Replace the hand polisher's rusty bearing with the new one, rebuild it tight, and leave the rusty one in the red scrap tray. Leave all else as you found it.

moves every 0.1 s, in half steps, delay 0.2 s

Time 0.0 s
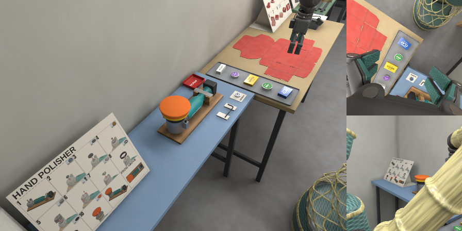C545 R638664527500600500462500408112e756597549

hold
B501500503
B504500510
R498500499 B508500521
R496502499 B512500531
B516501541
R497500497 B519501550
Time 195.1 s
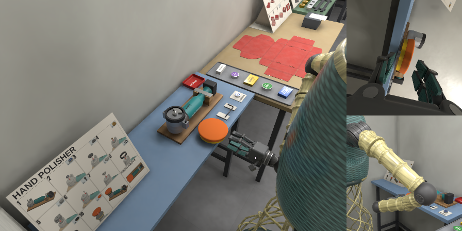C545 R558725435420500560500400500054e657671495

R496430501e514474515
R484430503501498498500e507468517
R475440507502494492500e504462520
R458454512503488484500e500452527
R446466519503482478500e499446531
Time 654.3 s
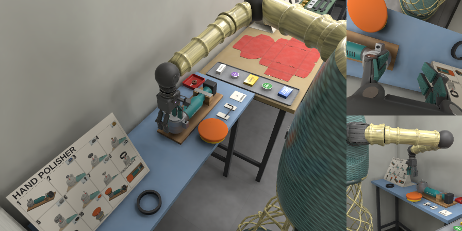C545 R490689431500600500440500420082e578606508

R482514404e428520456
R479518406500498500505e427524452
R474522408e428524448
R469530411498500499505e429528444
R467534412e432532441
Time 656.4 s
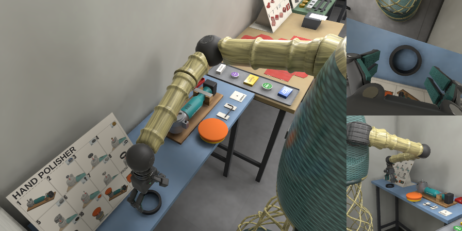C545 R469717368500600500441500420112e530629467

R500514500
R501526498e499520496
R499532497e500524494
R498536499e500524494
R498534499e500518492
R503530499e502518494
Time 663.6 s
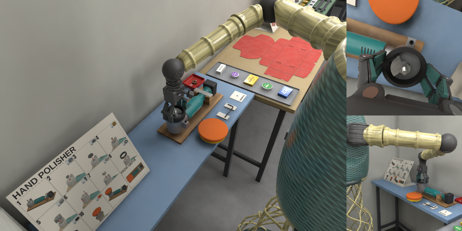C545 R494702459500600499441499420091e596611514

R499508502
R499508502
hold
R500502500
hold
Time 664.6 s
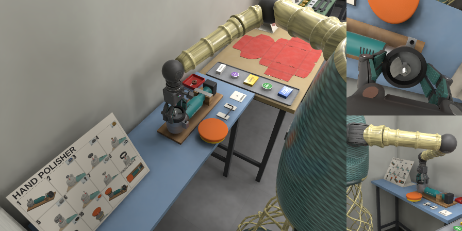C545 R494703459500600499441500420091e596611514

hold
R497502501
R497504501
R497504501
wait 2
R497504501
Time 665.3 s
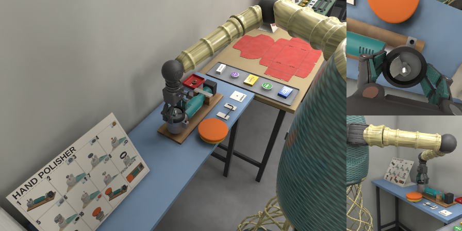C545 R494703459501600499441500420091e595611514

R499506502
hold
R499508502
hold
R499510502
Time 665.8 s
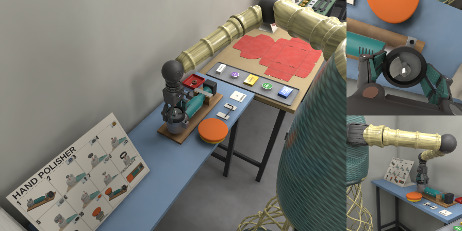C545 R494704459500600499441500420091e595612514

hold
R499512502
R499514502
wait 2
R499510502
R501506503
R501502503
R501498503
R501496503
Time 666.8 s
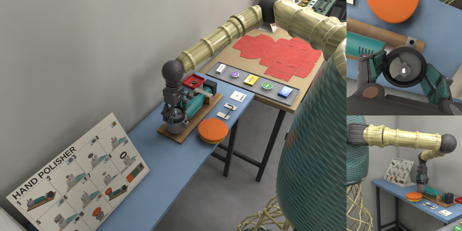C545 R494704459500600499441500420091e595611514

R499492502
hold
R499490502
hold
hold
hold
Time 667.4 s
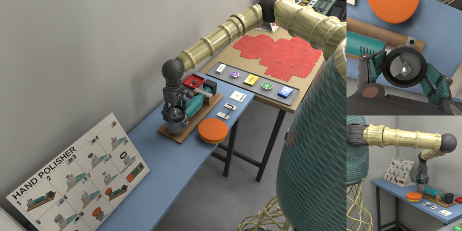C545 R494702459500600499441500420091e595611514

R500496500
R500492500
R500488500
R500486500
R501486498
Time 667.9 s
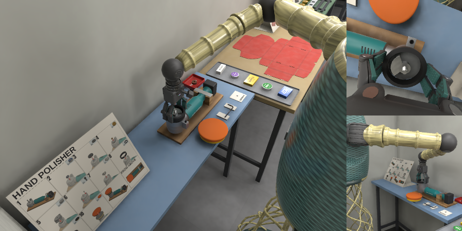C545 R494701460500600500441500420091e596610514

R501490498
hold
hold
R498504499
R498508499
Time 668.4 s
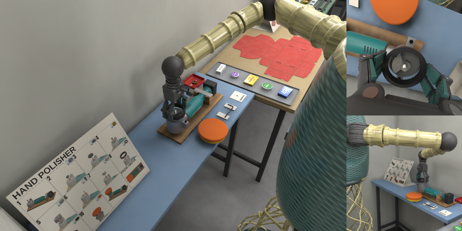C545 R494699460500600500441500420091e596609515

R501510498
R501508498
R500508500
hold
R500502500
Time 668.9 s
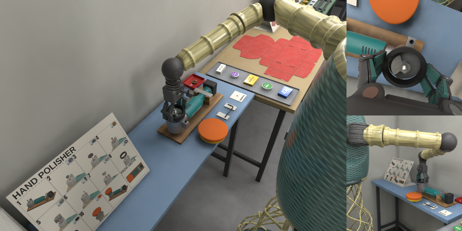C545 R494701460500600500441500420091e595609515

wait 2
R501500498
R501502498
R501504498
R501504498
R501506498
R501508498e498508499
Re496512499
R501510498
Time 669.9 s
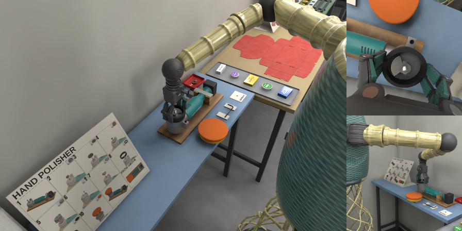C545 R494702460500600499441499420091e596610514

R501512498
hold
R501514498
hold
R501514498
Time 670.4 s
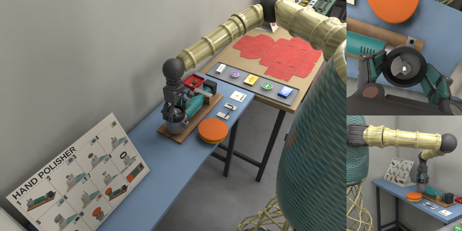C545 R494702460499600499441498420091e596611515

hold
hold
R498504499
R500494500
R500490500
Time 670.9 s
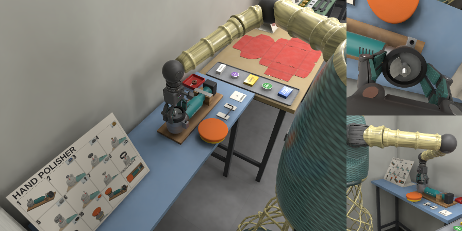C545 R494704459500600499441500420091e595611514

R500488500
hold
R499498497
R499500497
R501502498
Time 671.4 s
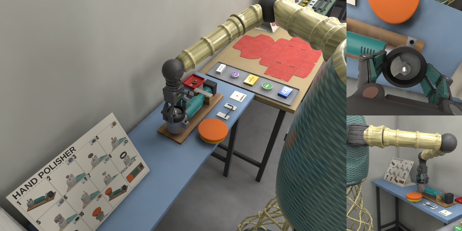C545 R494702459500600500441500420091e595611515

hold
R500502500
R500502500
R500502500
R500502500
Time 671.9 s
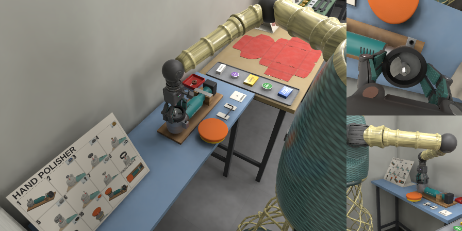C545 R494703459500600500441500420091e595611514

hold
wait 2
R500500500
R502502501
R502504501
R500506500
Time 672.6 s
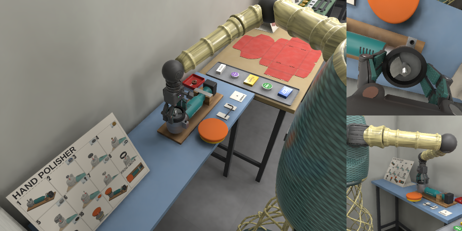C545 R494703459500600500441500420091e595611514

R500506500
R500508500
R500510500
R500512500
R502514501
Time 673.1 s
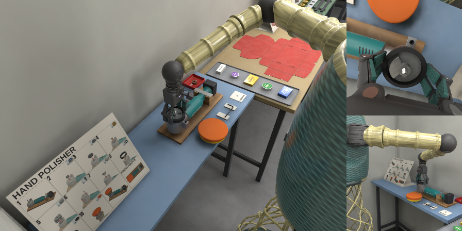C545 R494704459500600500441500420091e595611514

R502518501
R502520501
R502522501
hold
hold
hold
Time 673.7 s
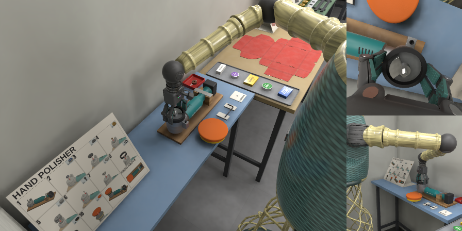C545 R494704459500600500440499420091e595611514

R502518501
R500514500
R500510500
R502506501
R502504501
R502500501
Re501506498
R502498501
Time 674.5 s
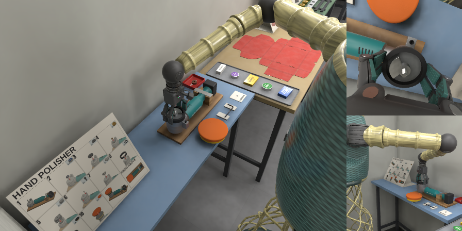C545 R494704459500600500440499420091e595611514

hold
hold
hold
R503500499501500498521
hold
hold
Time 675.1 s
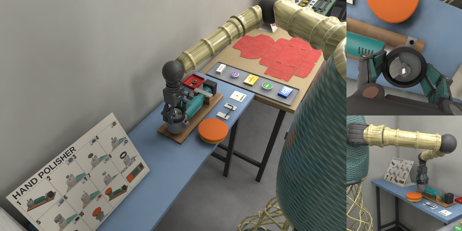C545 R494704459500600500440499420091e596612514

hold
hold
hold
hold
hold
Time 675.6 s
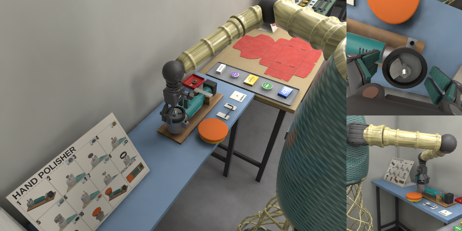C545 R494704459500600500440500420112e595612514

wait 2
R500490500
R500482500
R500470500
R501464498
R501460496
R504462495499500502500
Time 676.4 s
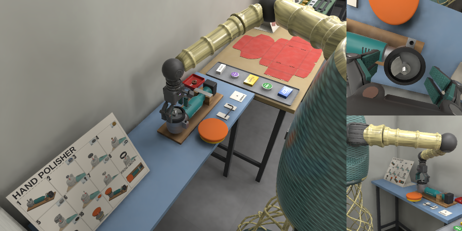C545 R494700459500600500440500420112e596609515

R509464492499506510500e532494510
R516468490496514520500
R522472490497518524500
R523472488496520526497
R523486486495520528500
